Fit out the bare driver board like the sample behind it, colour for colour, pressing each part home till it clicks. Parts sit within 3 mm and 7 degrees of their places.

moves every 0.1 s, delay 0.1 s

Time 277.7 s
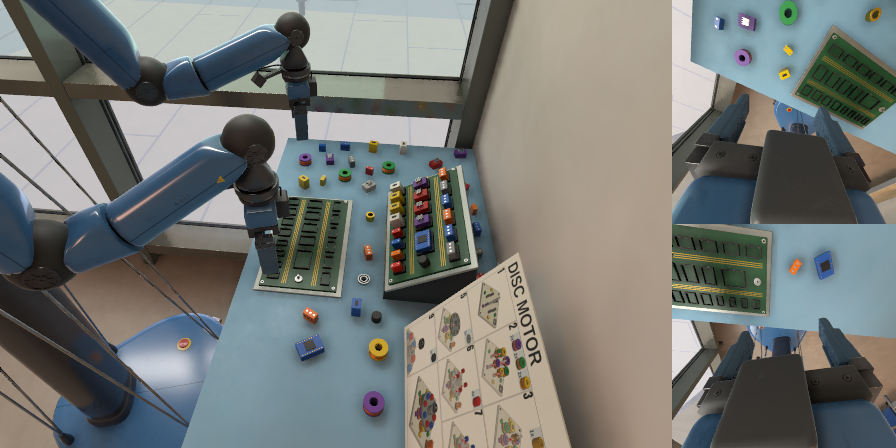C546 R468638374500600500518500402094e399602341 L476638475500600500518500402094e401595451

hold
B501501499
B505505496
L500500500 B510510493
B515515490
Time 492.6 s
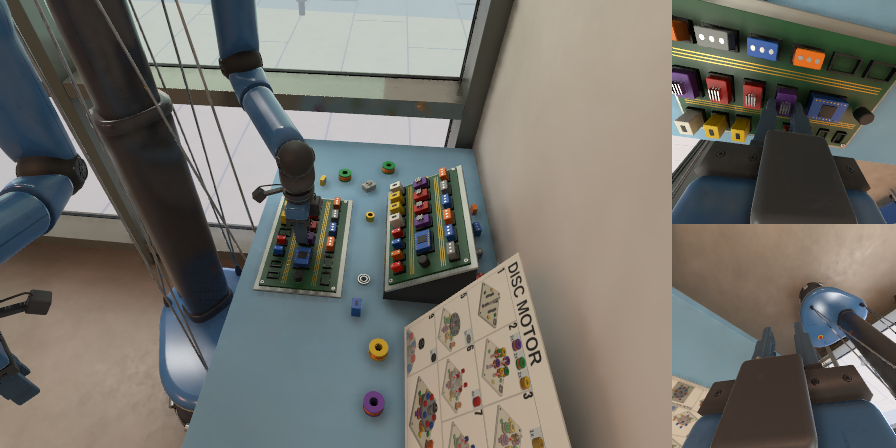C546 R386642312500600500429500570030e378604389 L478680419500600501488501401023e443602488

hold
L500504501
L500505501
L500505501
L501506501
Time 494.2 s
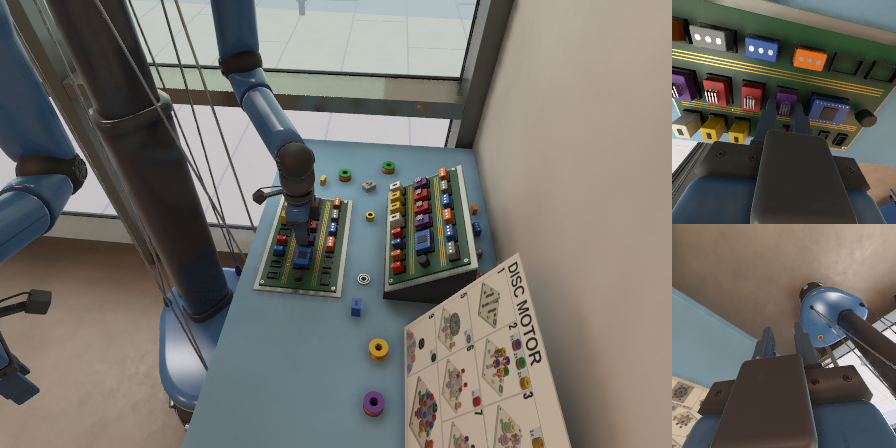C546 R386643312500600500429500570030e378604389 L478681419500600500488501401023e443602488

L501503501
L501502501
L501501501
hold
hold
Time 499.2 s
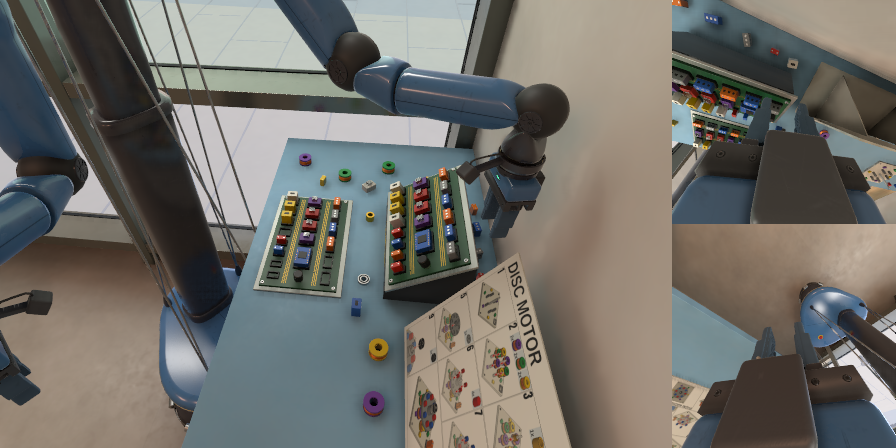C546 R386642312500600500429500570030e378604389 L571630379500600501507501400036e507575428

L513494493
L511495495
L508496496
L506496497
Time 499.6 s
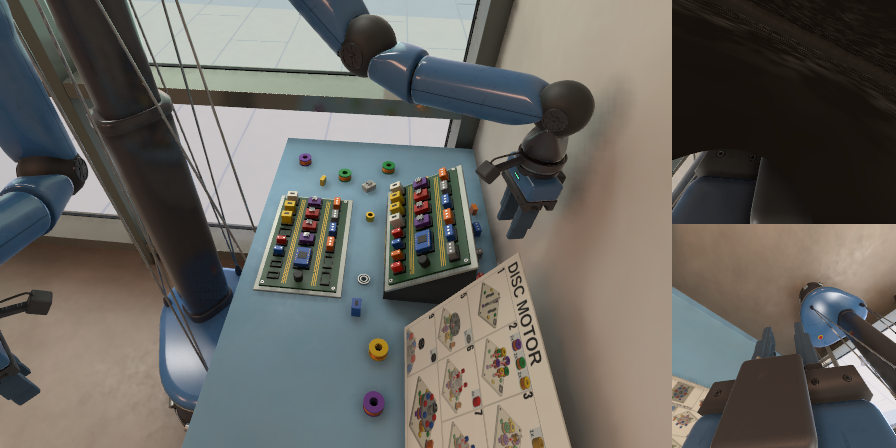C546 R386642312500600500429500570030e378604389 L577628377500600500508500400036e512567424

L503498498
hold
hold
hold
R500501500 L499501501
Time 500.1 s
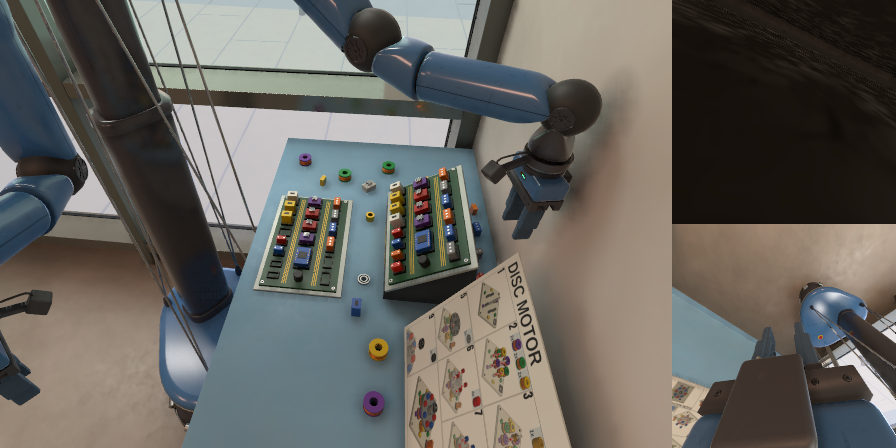C546 R386642312500600500429500570030e378604389 L578627376500600500508500400036e514564423

R500505500e500505500 L500505501e499506500
R500511501e500511500 L500511500e500511500
R500516501e500517500 L500516500e500517499
R500520500e500520500 L500520499e500520499
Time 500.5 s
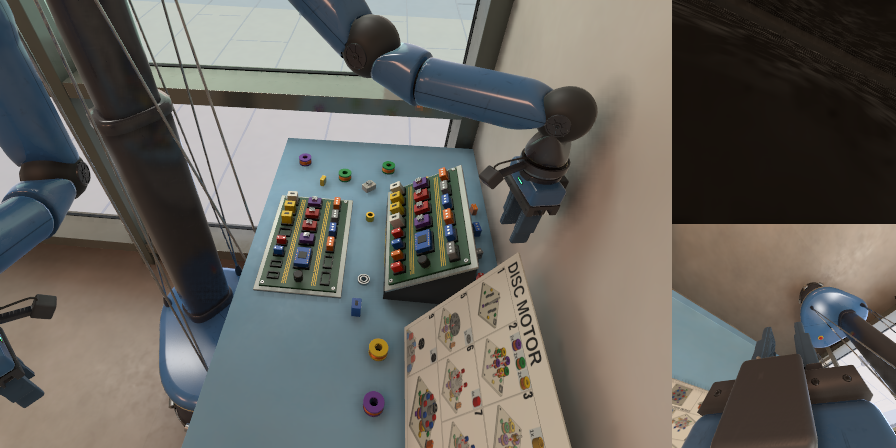C546 R386646312500600500429500570030e378607389 L578631376500600500508500400036e514567424

R500525500e500521501 L500525500e500521499
R500526500e500521501 L500526500e500520499
R500522500e500520500 L500522500e500520500
R500520500e500520500 L500519500e500520500
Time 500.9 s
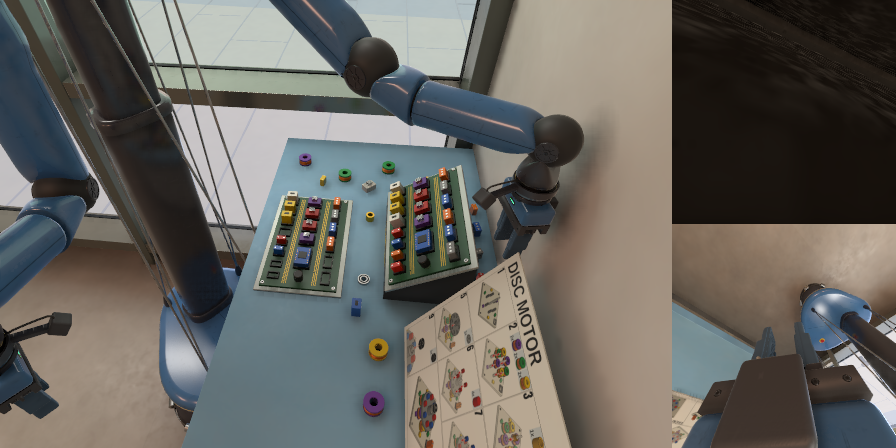C546 R386657312500600500429500570030e378616389 L578642376500600500508500400036e514575423

R500519500e500520500 L500519500e500520500
R500519500e500520500 L500519501e499521500
R500519500e500520500 L500519500e499521500
R500520500e500520500 L500521500e500520500
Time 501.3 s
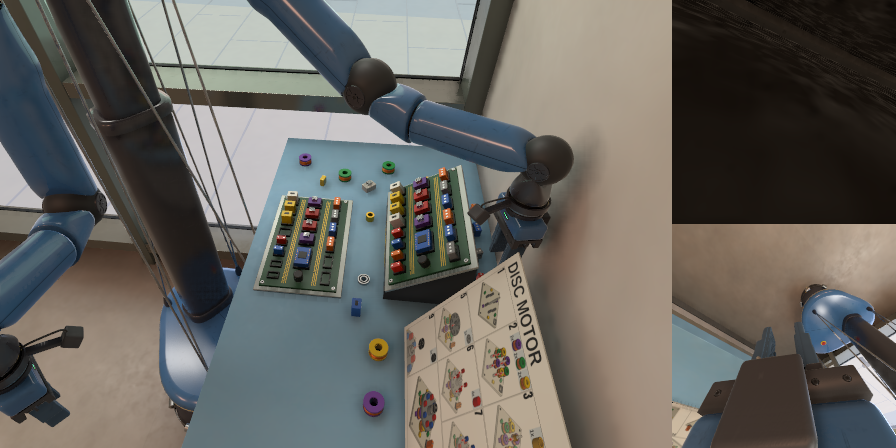C546 R386666312500600500429500570030e378625389 L578650376500600500508500400036e514584423

R500519500e500520500 L499520500e500520500
R500519500e500520500 L500518500e499520500
R499519500e500520500 L500519500e500520500
R499519500e500520500 L500519500e500520500
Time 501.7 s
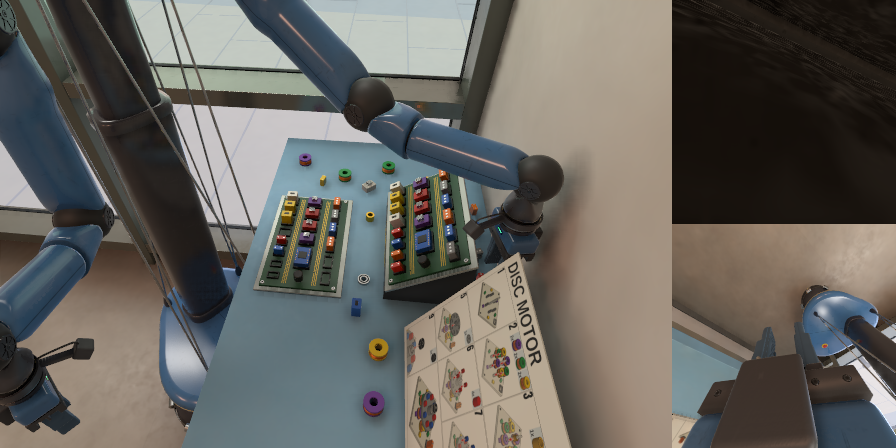C546 R386675312500600500429500570030e378634389 L578659376500600500508500400036e514593423

R500519500e500520500 L500519500e499521500
R500520500e500520500 L500520500e499521500
R500520500e500520500 L499520501e500521500
R500519501e500520500 L500519501e500520500
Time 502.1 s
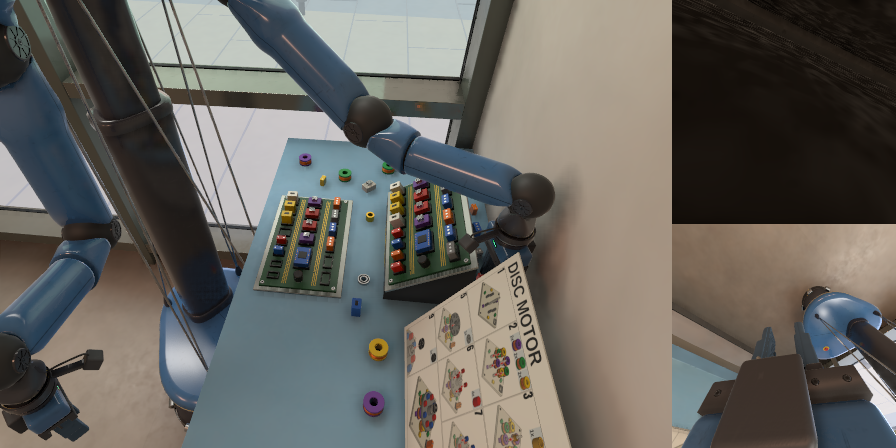C546 R386683312500600500429500570030e378643389 L578668376500600500508500400036e514602423

R500516501e500520500 L500516500e500520500
R500512500e500518498 L500511500e499518500
R500506500 L500506500
L500502500
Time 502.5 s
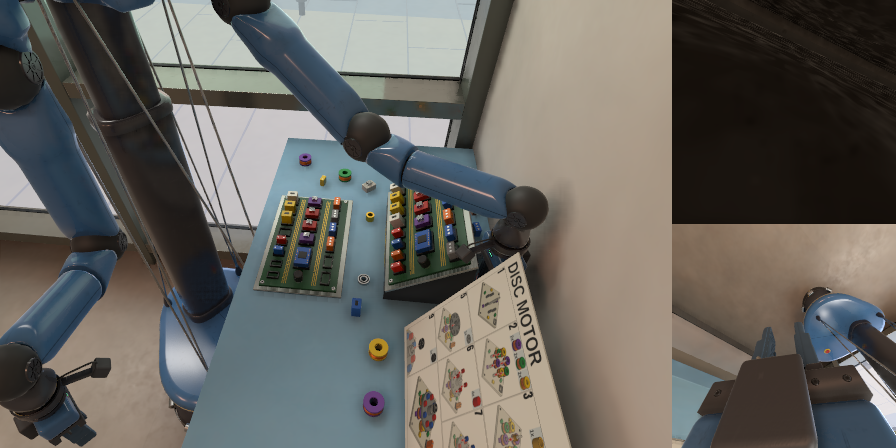C546 R386690312500600500429500570030e378651389 L578674376500600500508500400036e514611424

hold
hold
hold
hold
L500503500
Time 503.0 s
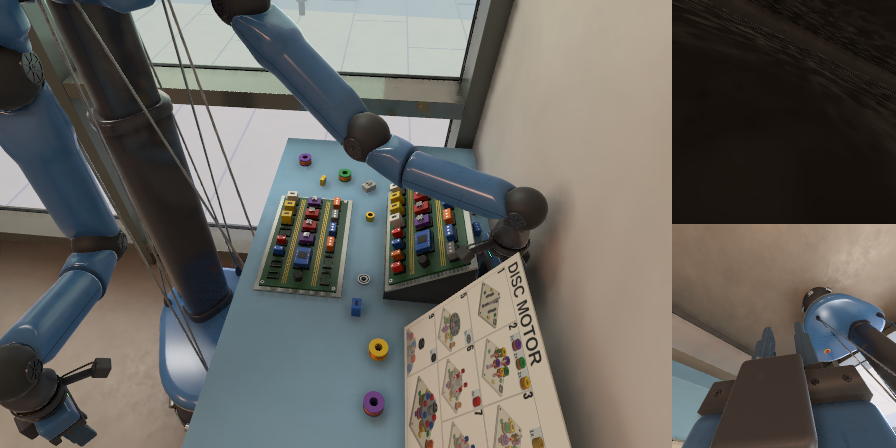C546 R386690312500600500429500570030e378651389 L578674376500600500508500400036e514611424

L500506500
L500507500
L500508500
L500510500
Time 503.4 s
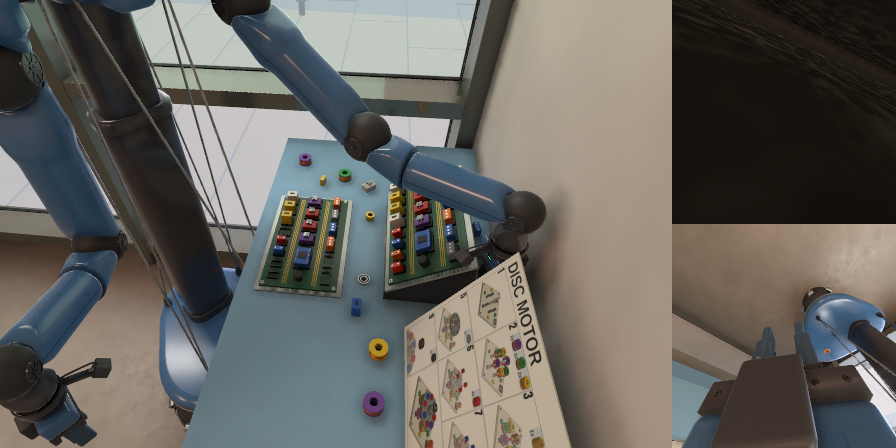C546 R386690312500600500429500570030e378651389 L578677376500600500508500400036e514611423

L500510500
L500508500
L500506501
hold
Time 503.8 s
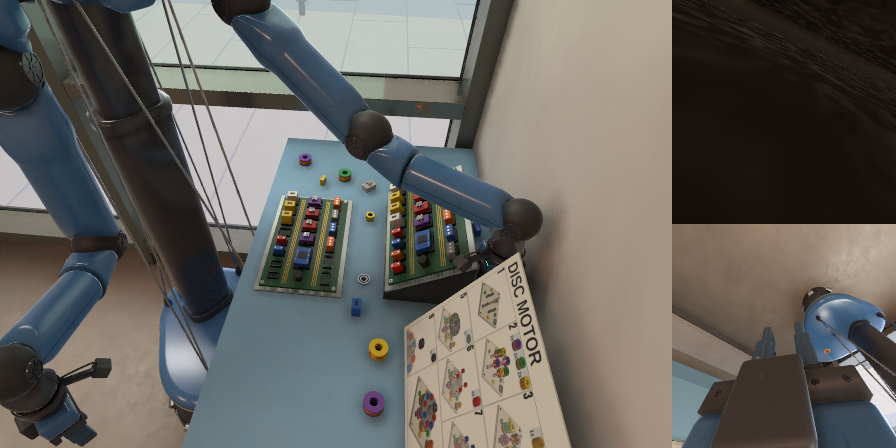C546 R386690312500600500429500570030e378651389 L578681376500600500508500400036e515610423

hold
L500500500
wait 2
L500500500500499500464
hold
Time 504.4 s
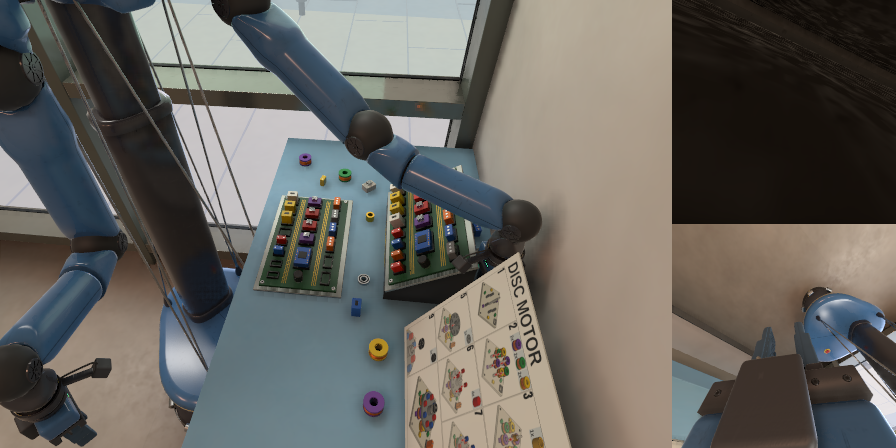C546 R386690312500600500429500570030e378651389 L578682376500600500508500400036e515610423

hold
hold
hold
hold
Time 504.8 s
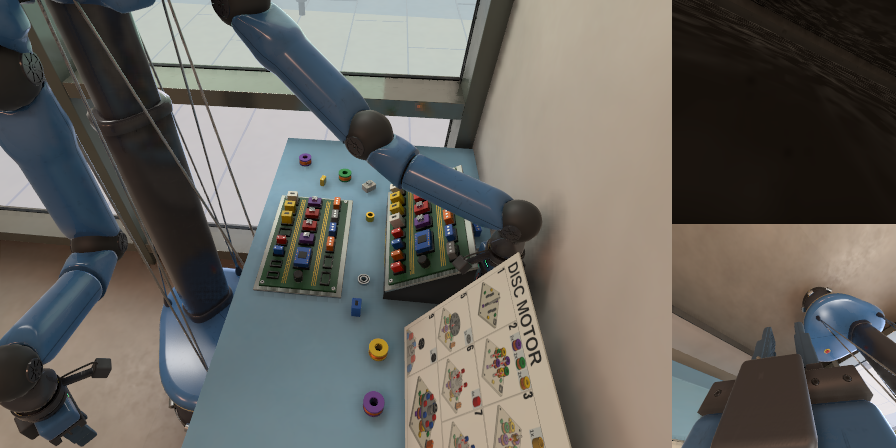C546 R386690312500600500429500570030e378651389 L578682376500600500509500400025e515610423

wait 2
R500498500 L500498500
R500494500e500496499 L500494500e499497500
R500489500e500490500 L500489500e499490500
R500484500e500483500 L500483500e500483500
R499479500e500480500 L499478500e499481500
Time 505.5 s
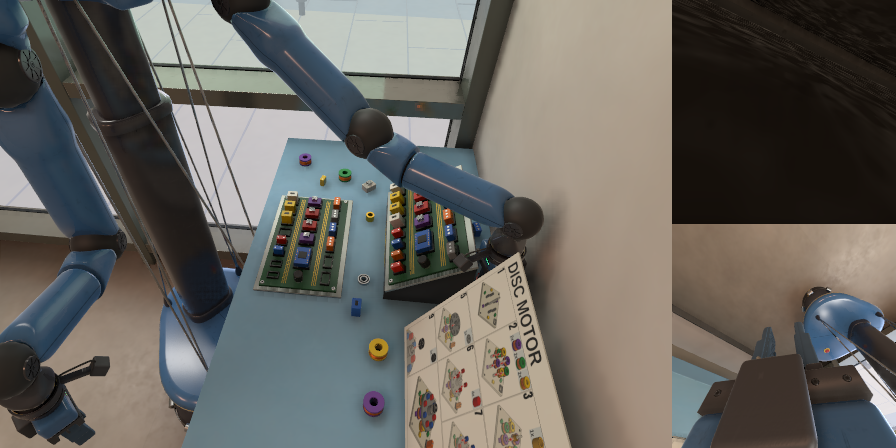C546 R386687312500600500429500570030e378650389 L578679376500600500509500400025e515608423

R499475500e500479499 L499474501e499481500
R500475500e500479499 L500475501e499481500
R500477500e500480499 L500477500e500480500
R500480500e500480500 L500481500e500480499
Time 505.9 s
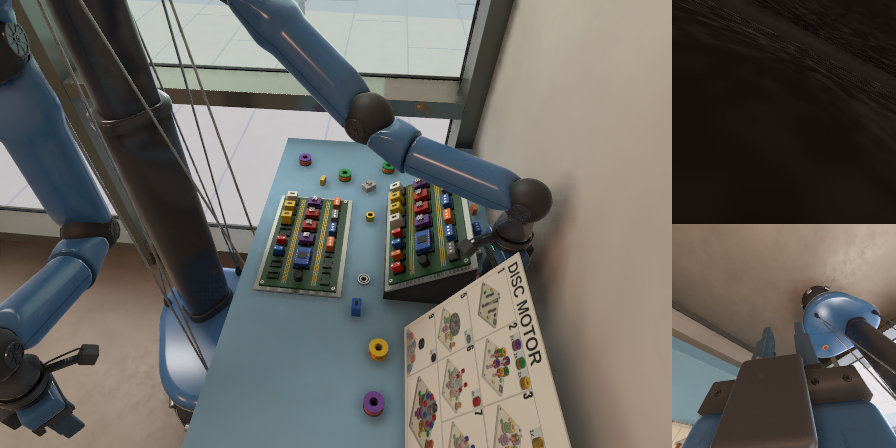C546 R386677312500600500429500570030e378640389 L578669376500600500509500400025e514599423

R500480500e500480500 L500481500e500480499
R500480500e500480500 L500479500e500480500
R500481500e500480500 L500480500e500480500
R500480501e500480500 L499480500e499480500
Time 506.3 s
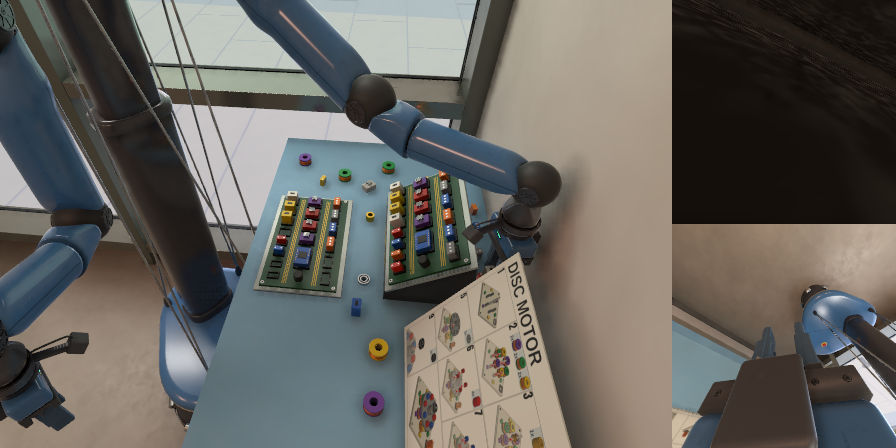C546 R386668312500600500429500570030e378632388 L578660376500600500509500400025e514590423

R500479501e500480500 L499479500e499480500
R500481500e500480500 L500480500e500480500
R500481500e500480500 L500481501e500480500
R500479500e500480500 L500479501e500480500
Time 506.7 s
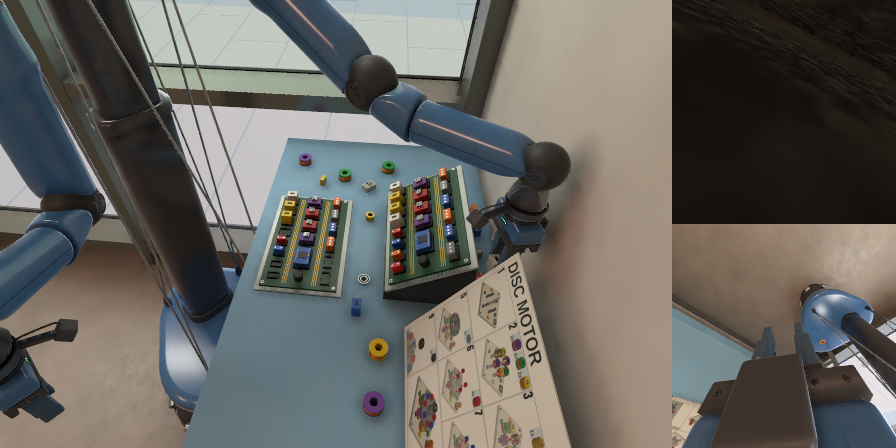C546 R386659312500600500429500570030e378623389 L578651376500600500509500400025e514582423

R499480500e500480500 L500480500e500479500
R499481500e500480500 L500481500e500479499
R500480500e500480500 L500480500e500480500
R500479500e500480500 L500479500e499481500
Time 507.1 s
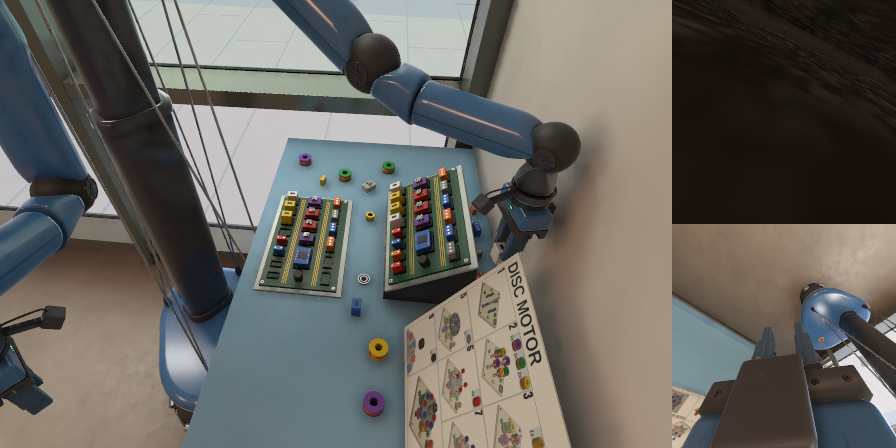C546 R386650312500600500429500570030e378614389 L578642376500600500509500400025e514573423

R500482500e500480501 L499482500e500480500
R500488501e500481502 L499487500e501479499
R500494501 L500493500
hold
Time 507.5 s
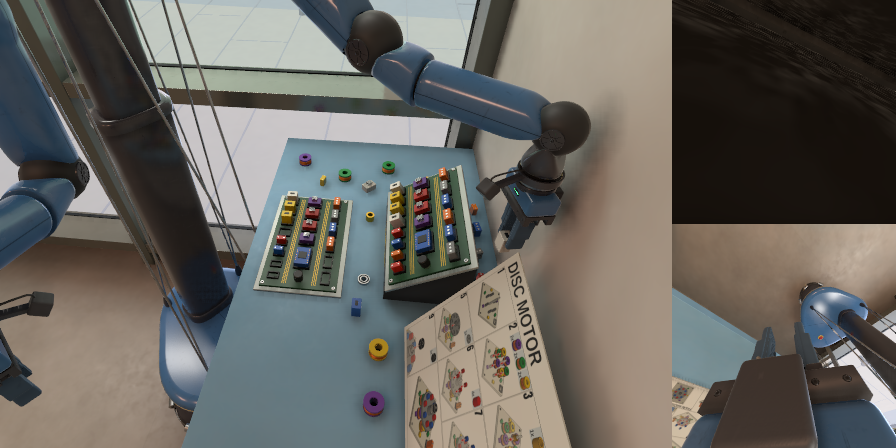C546 R386643312500600500429500570030e378605389 L578635376500600500509500400025e515564423

R500499500
hold
hold
hold
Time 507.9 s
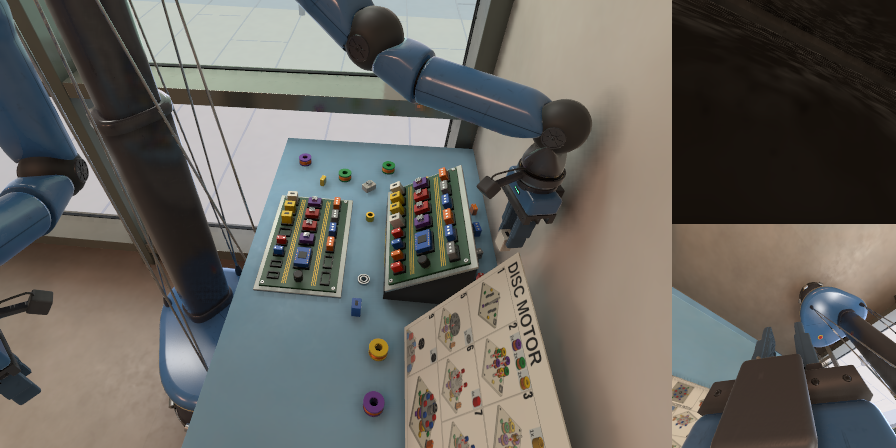C546 R386643312500600500429500570030e378605389 L578634376500600500509500400025e515563423

L496499502
L491500505
L486502507
L483502508
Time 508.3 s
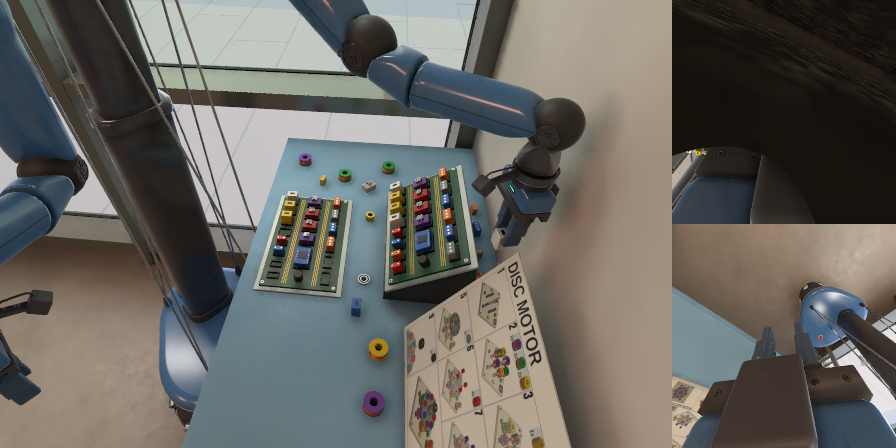C546 R386643312500600500429500570030e378605389 L576634377500600500509500400025e512567424

L479502510501502500500
L475502513501504500500
L471504515500507500500
L468505516500510500500
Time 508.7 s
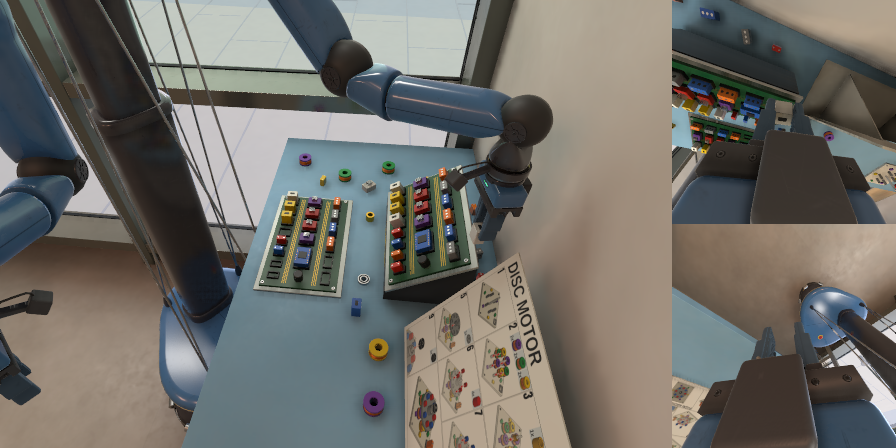C546 R386643312500600500429500570030e378605389 L566635382500600500504500400025e504579430

L466504517500512501500
L466503518500513501500
L466503518501515500500
L465504517501516500500
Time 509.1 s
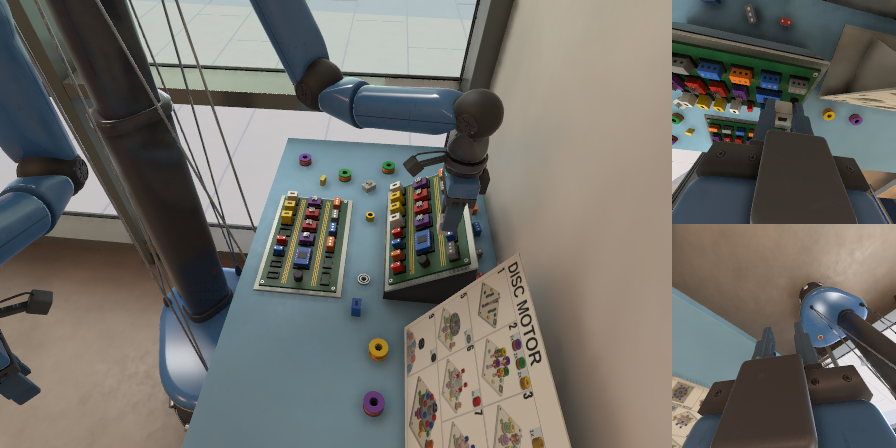C546 R386642312500600500429500570030e378605389 L551637390500600500485500401025e491591438

L466505518500516501500
L468506519500516501500
L469507518500516500500
L470507518500517500500
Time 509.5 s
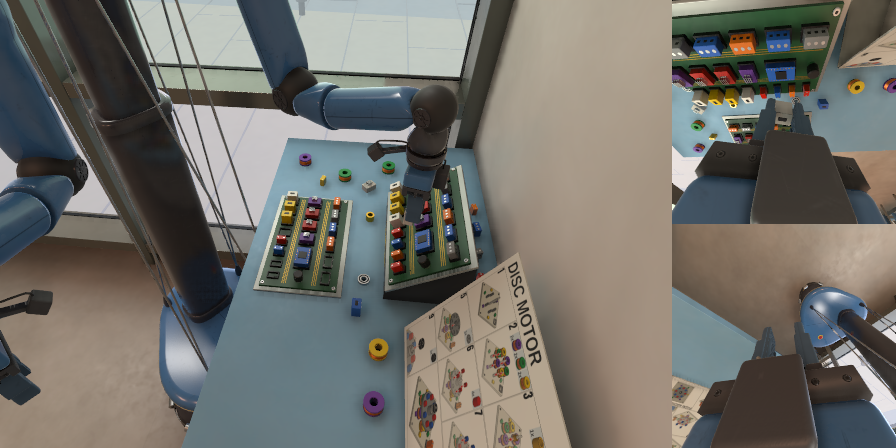C546 R386643312500600500429500570030e378605389 L536639398500600500461500408025e478599447

L470508517501517501500
L470508516501516501500
L470508515500516500500
L470509515500517500500
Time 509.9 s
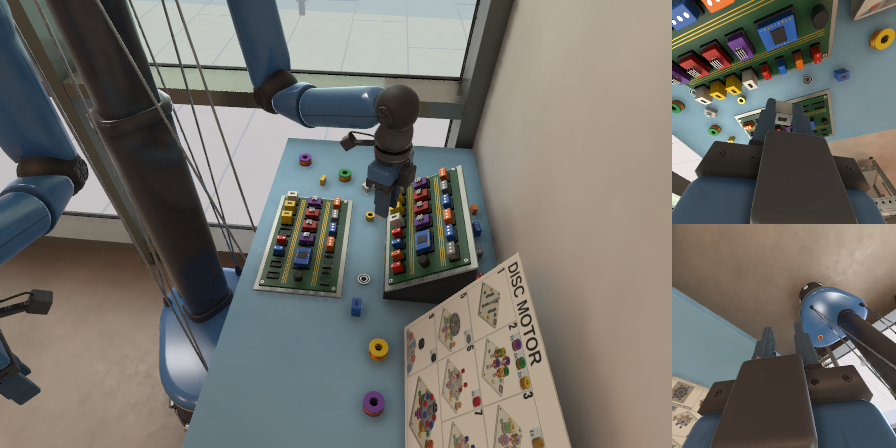C546 R386642312500600500429500570030e378605389 L523643405500600500439500421025e467603456

L471510514500517500500
L472510514500517500500
L472511514500517500500
L471512514500516501500
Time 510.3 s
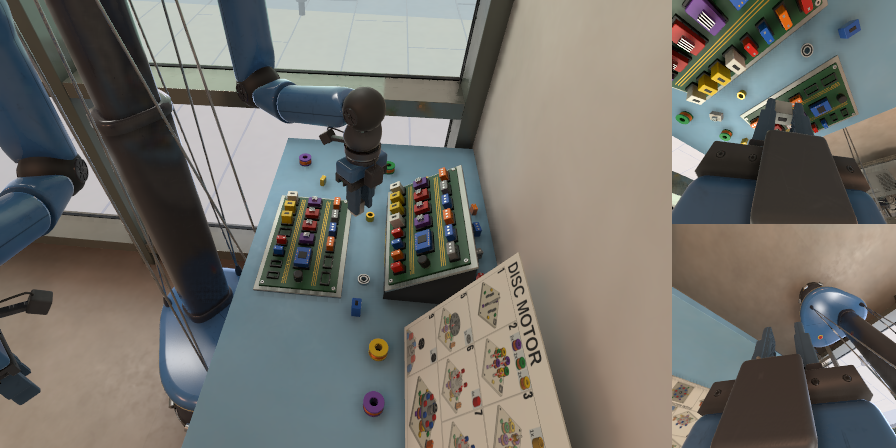C546 R386642312500600500429500570030e378605389 L510647411501600500420501439025e456605465

L470513514500516501500
L470513514500516500500
L469514513500517500500
L468515513500517500500
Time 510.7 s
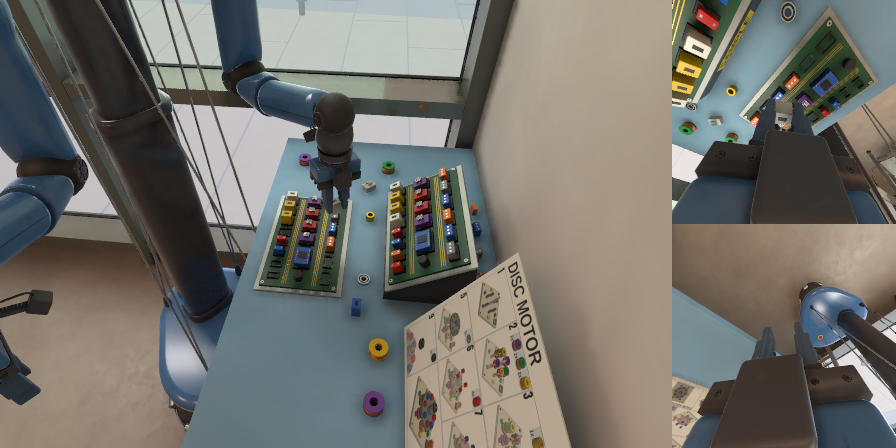C546 R386642312500600500429500570030e378605389 L497653417500600500408500461025e446604476

L467514513500516500500
L467512512500516501500
L467511509500515501500
L468511506500513500500
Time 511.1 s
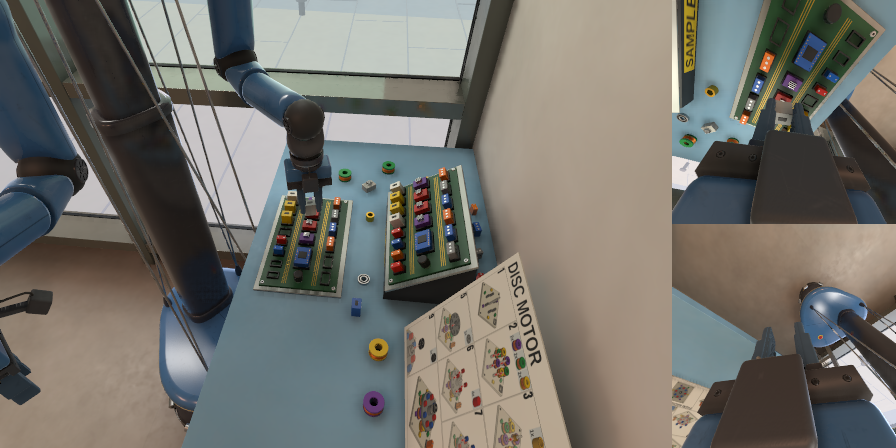C546 R386642312500600500429500570030e378605389 L482659422500600500401500485025e440602488

L471512504499512500500
L474512503499510501500
L479513502500508501500
L483515502500507501500
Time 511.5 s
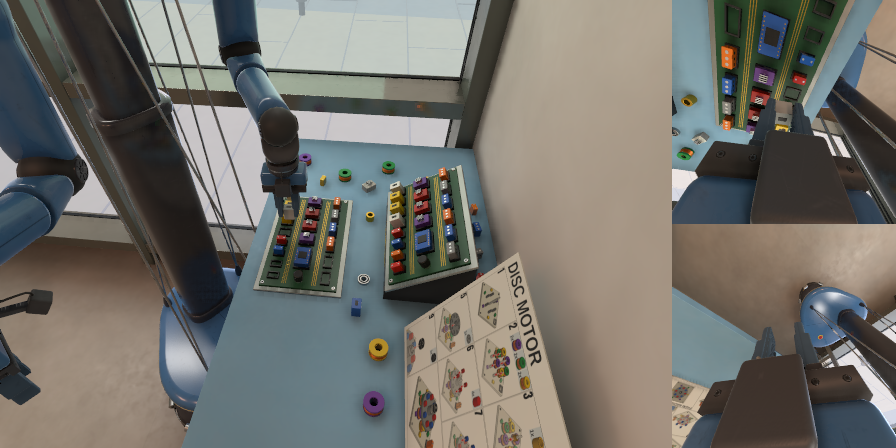C546 R386642312500600500429500570030e378605389 L470665424500600500400500502025e441599498

L489517502500506500500
L494516501500505500500
L498514500
L500512500500501500500
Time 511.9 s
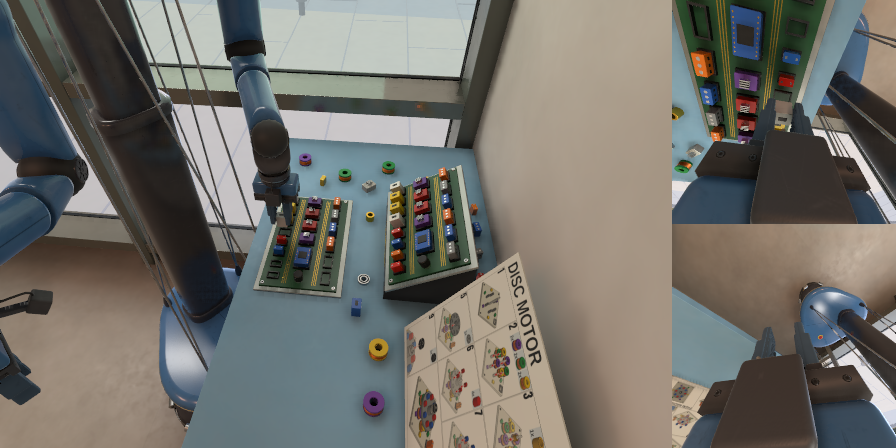C546 R386642312500600500429500570030e378605389 L466672425500600500401500511025e444599500

L500510500500501500500
L500507500
L500504501
hold
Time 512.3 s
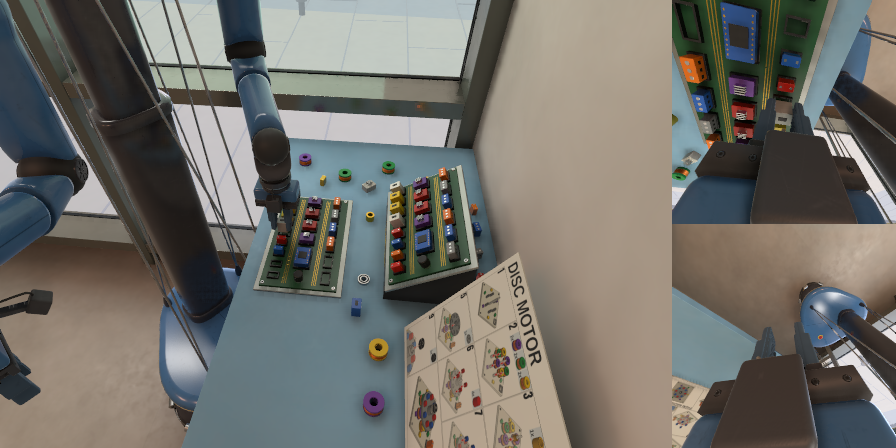C546 R386642312500600500429500570030e378605389 L466676425500600500401500512025e444599499

hold
hold
L501501499
L501502498
L501502499
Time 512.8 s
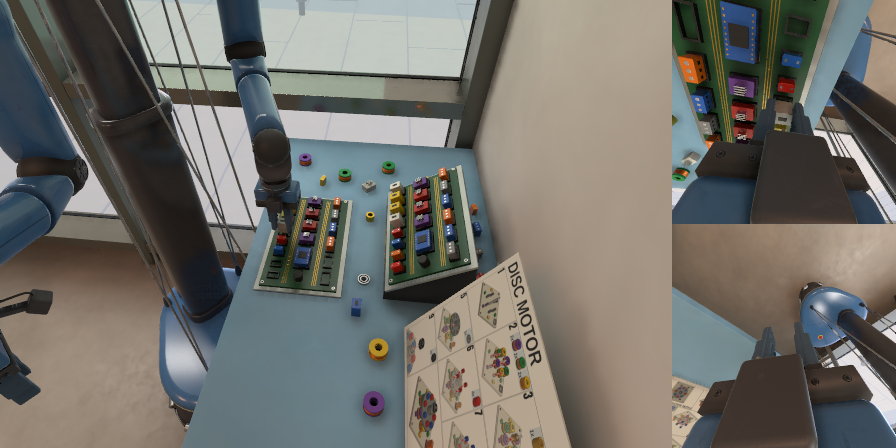C546 R386642312500600500429500570030e378605389 L466676424500600500401500512025e444599499

L501502499
L500503500
L500503500
L500503499
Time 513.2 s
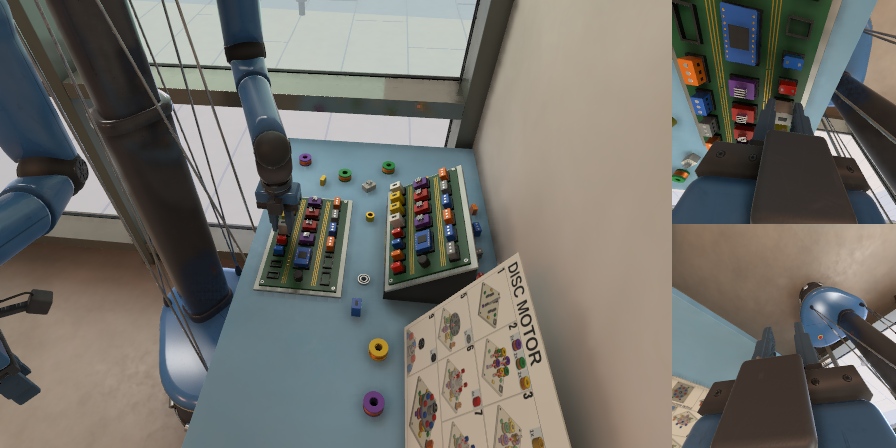C546 R386642312500600500429500570030e378605389 L466677424500600500401500512025e444599498

L500504499
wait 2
L500503499
L500504499
L500505500
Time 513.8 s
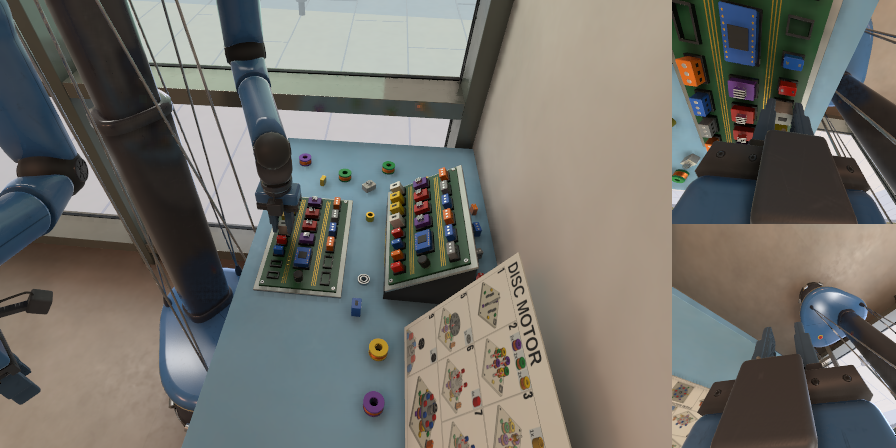C546 R386642312500600500429500570030e378605389 L466678424500600501401500512025e444599498

L500505500
L500505499
L501505499
L501506499
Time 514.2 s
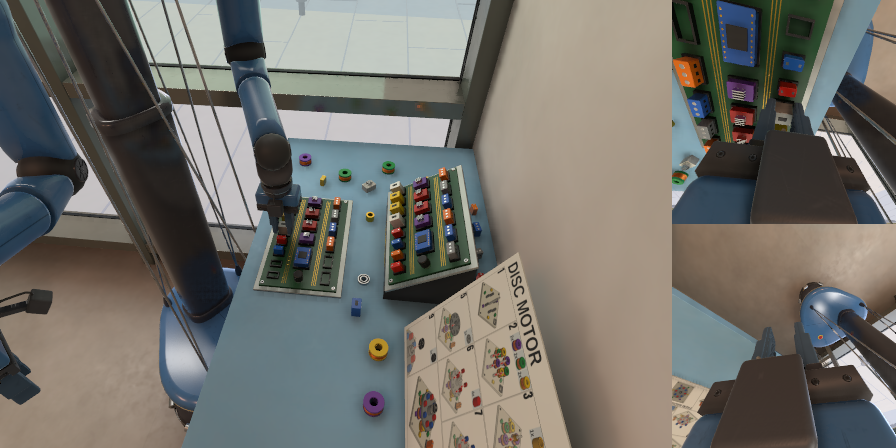C546 R386642312500600500429500570030e378605389 L466679424500600501401500512025e444599498

L501507500
hold
hold
hold
hold
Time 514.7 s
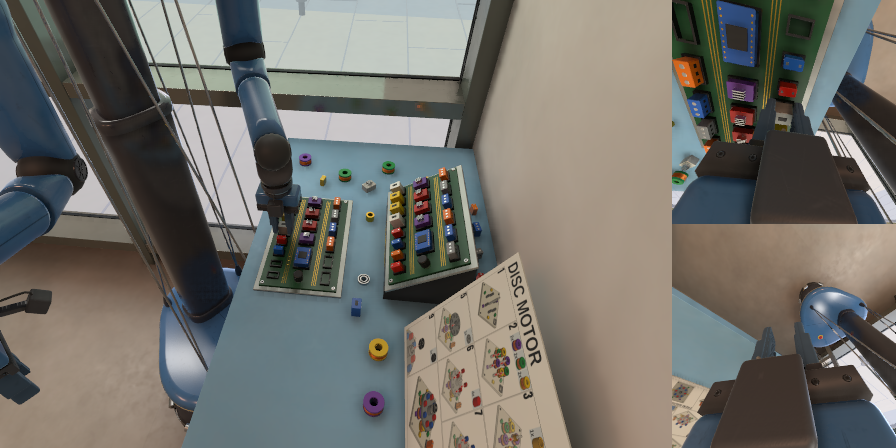C546 R386642312500600500429500570030e378605389 L466679424500600501401500512025e444599498

L500506500
L501505500
L501504500
L501503499
L500502499
L500501499
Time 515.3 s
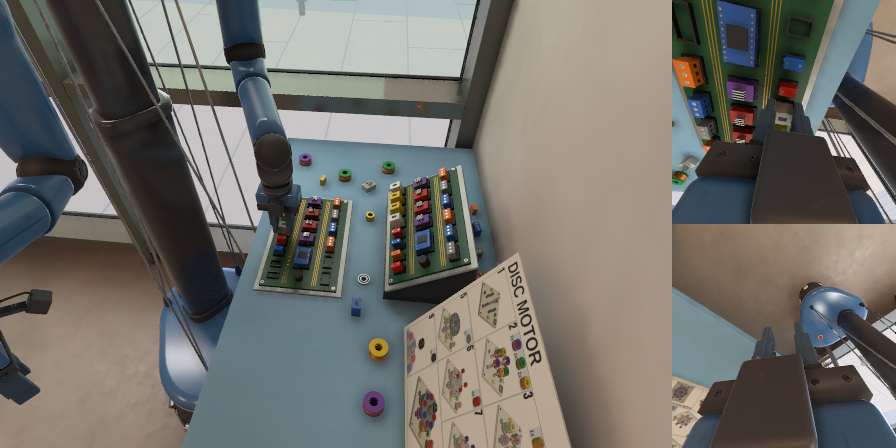C546 R386642312500600500429500570030e378605389 L466679424500600501401500512025e444599498

L500500499
hold
hold
L500500499499500500514
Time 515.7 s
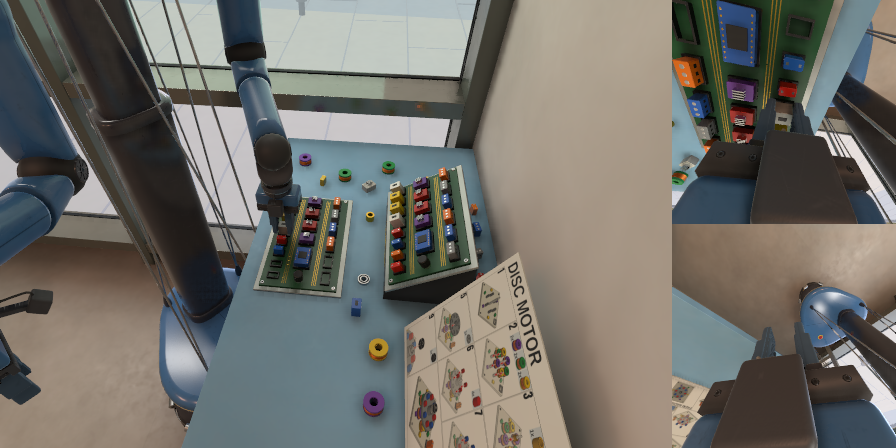C546 R386642312500600500429500570030e378605389 L466679424500600501401500512025e444599498

L500500499499500500507
hold
L500500499500500500500
hold
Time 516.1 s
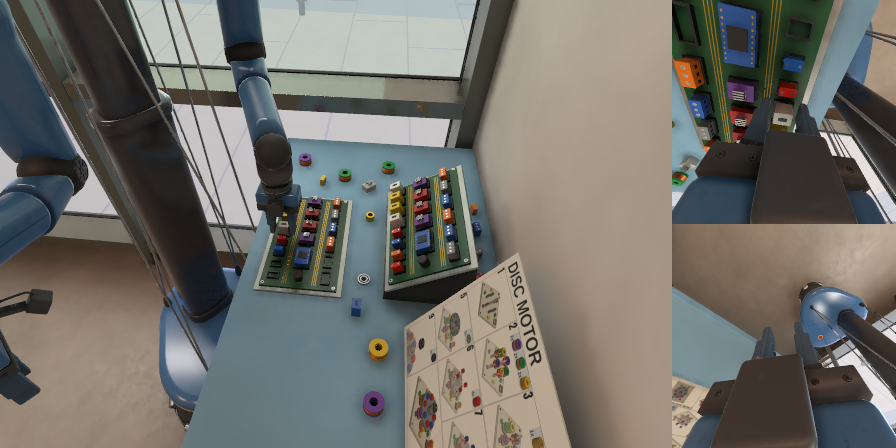C546 R386642312500600500429500570030e378605389 L466679424500600500401500512039e444599498

hold
L500500501
hold
hold
hold
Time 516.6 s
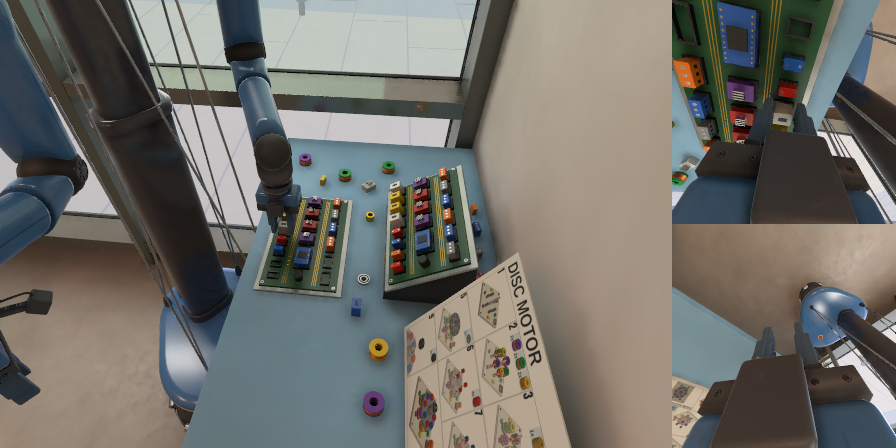C546 R386642312500600500429500570030e378605389 L466679424500600500401500512032e444599498

L500496500500500500526
L500491500
L500487501
L501483501
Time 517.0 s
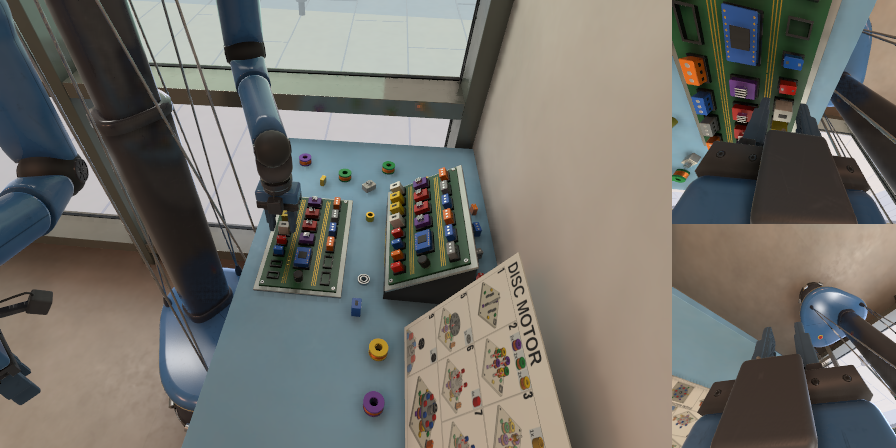C546 R386642312500600500429500570030e378605389 L466676424500600500401500512047e444599499

L503480501500498500500
L506478501500496500500
L512476500500493500500
L518475500501489500500
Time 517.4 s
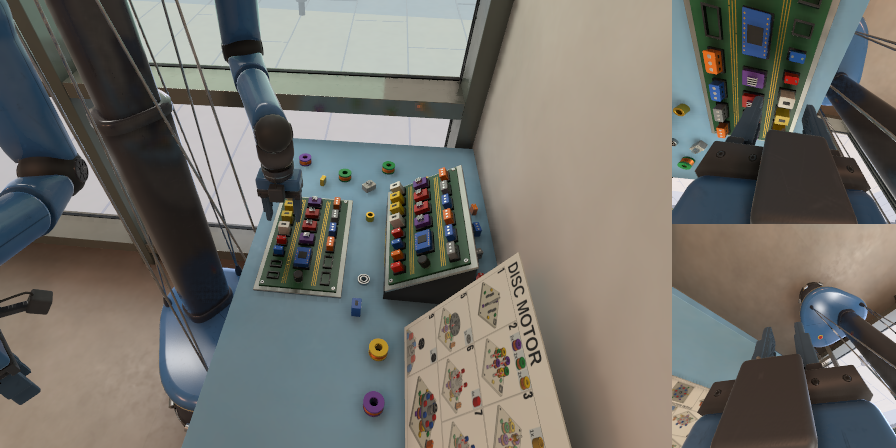C546 R386642312500600500429500570030e378605389 L468667425500600500400500508058e442598500

L526478500501486500500
L531482501500484500500
L533485502500483500500
L532487503501482499500
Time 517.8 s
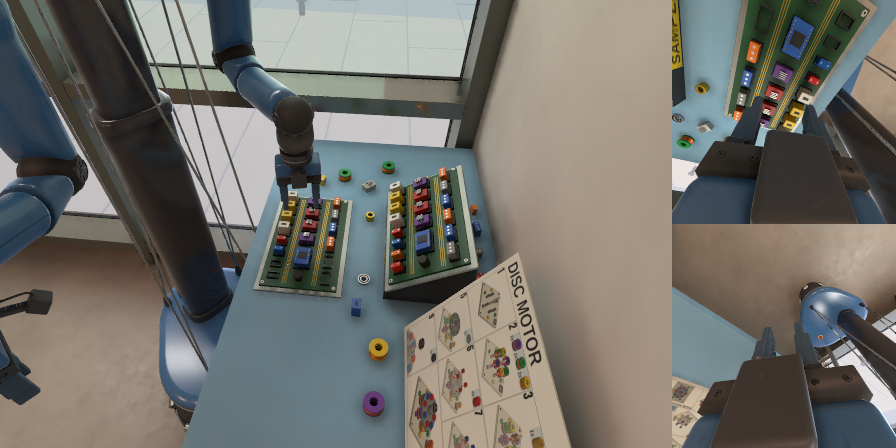C546 R386642312500600500429500570030e378605389 L480658425499600500401499485058e438600494

L532489502501482499500
L532490502501483500500
L531490502501483500500
L529489501501483500500
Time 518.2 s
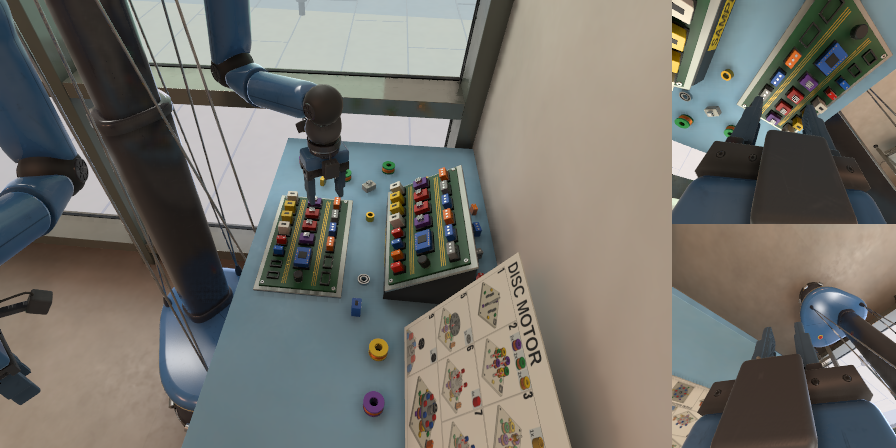C546 R386642312500600500429500570030e378605389 L494653426499600501409500459058e438602484

L528490501501483500500
L528491502500482499500
L528492502500482499500
L528492502501483500500
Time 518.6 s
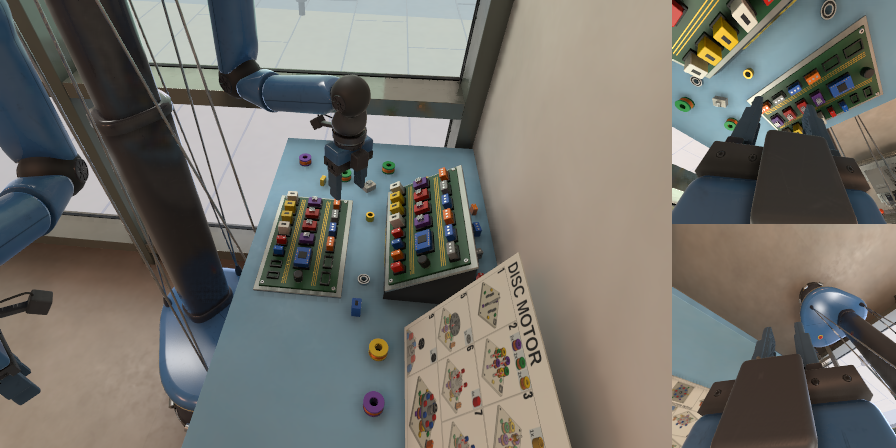C546 R386642312500600500429500570030e378605389 L507649427499600501423500436058e444604475

L528493502501483500500
L528494502500483500500
L529494502500483500500
L529493501500482500500
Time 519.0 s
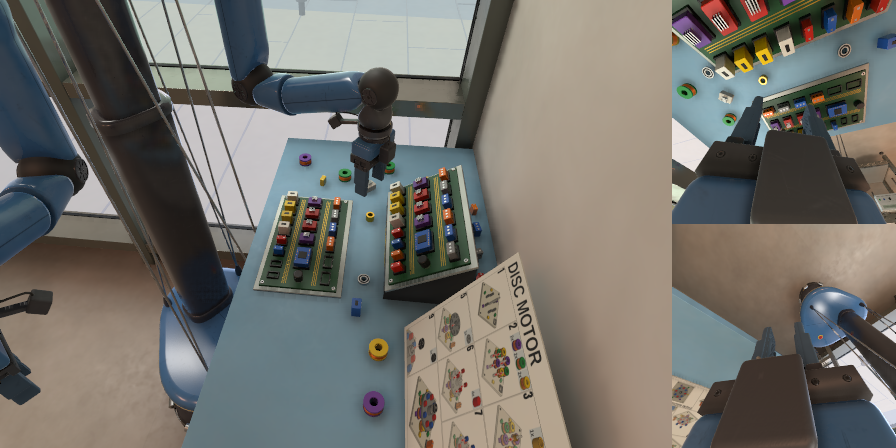C546 R386642312500600500429500570030e378605389 L519646428498600501442500418058e452605469

L529493501501483500500
L529494502501483500500
L530494502500483500500
L530494502500483500500
